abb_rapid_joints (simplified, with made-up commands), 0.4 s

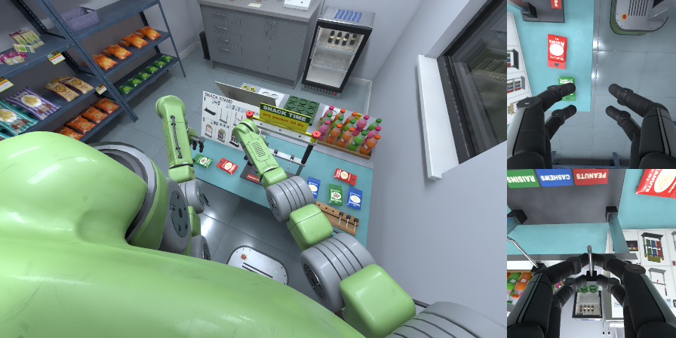R joints -47 43 22 22 0 -82 -14, 602 221 233, 48 -3 -88, 2 100 -3, 0, tips 18 -7 143, 18 3 142, -18 13 146, -18 -13 146. L joints 39 -17 81 46 56 -142 16, 404 463 288, 0 0 -100, -100 0 0, 45, tips 18 31 146, 18 -30 146, -18 -30 146, -18 30 146. Torso joints 836. Base. Camera 96 30 917, 47 20 -86, 40 -92 0
T_ROB_R: MoveAbsJ [-46.8,42.5,22.3,21.7,-0.1,-81.7,-13.8], v10, fine, tool0;
T_ROB_R: g_MoveTo 0.0;
T_ROB_R: Set_thumb [18.3,-7.2,143.3];
T_ROB_R: Set_index [18.4,3.2,142.0];
T_ROB_R: Set_middle [-18.4,12.7,145.6];
T_ROB_R: Set_ring [-18.4,-12.7,145.5];
T_ROB_L: MoveAbsJ [39.3,-17.3,81.1,46.4,55.5,-142.0,16.4], v10, fine, tool0;
T_ROB_L: g_MoveTo 45.5;
T_ROB_L: Set_thumb [18.5,31.1,146.0];
T_ROB_L: Set_index [18.4,-30.4,146.2];
T_ROB_L: Set_middle [-18.4,-30.2,146.4];
T_ROB_L: Set_ring [-18.4,30.0,146.2];
Set_torso [836.2];
Set_base [0.0,0.0,0.0];

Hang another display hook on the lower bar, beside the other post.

T_ROB_R: MoveAbsJ [-46.7,43.0,21.3,21.5,-0.6,-80.7,-13.8], v20, fine, tool0;
T_ROB_R: Set_thumb [18.3,4.2,137.2];
T_ROB_R: Set_index [18.4,-13.2,132.1];
T_ROB_R: Set_middle [-18.4,-14.7,131.2];
T_ROB_R: Set_ring [-18.4,15.2,130.5];
T_ROB_L: g_MoveTo 45.1;
T_ROB_L: Set_thumb [18.4,30.9,146.0];
T_ROB_L: Set_index [18.4,-30.1,146.2];
T_ROB_L: Set_middle [-18.4,-30.3,146.3];
T_ROB_L: Set_ring [-18.4,29.4,146.0];
Set_base [0.1,0.0,0.0];
